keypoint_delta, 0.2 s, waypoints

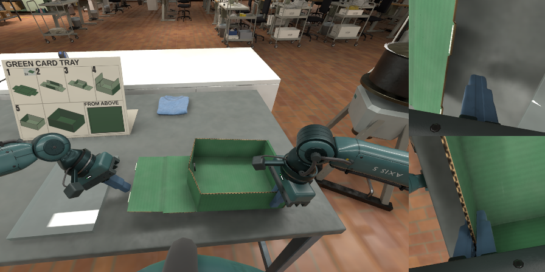R 184 449 249, -13 99 -1, -11 0 99, 2. L -230 461 300, 53 85 6, -84 53 -9, 0. Base. Head -6 41. Camera 495, 0 66 75, 100 0 0

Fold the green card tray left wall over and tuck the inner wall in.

R499500500501499505502500496 L526489503497502500504497500 B500500500 E498503
